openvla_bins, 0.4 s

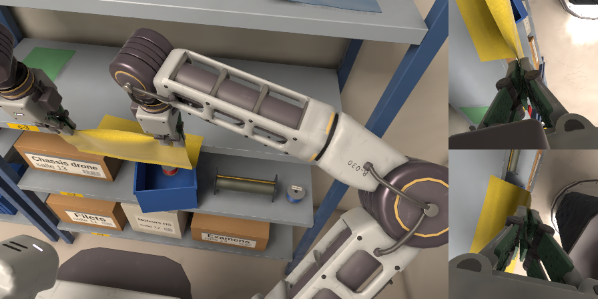R -110 -25 650, 2 42 91, -13 90 -41, 3. L -353 -51 665, 1 41 91, -14 90 -40, 3. Camera 1032, 3 -62 -78

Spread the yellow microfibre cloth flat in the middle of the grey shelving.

115 122 97 119 128 128 11 116 123 97 120 128 128 11
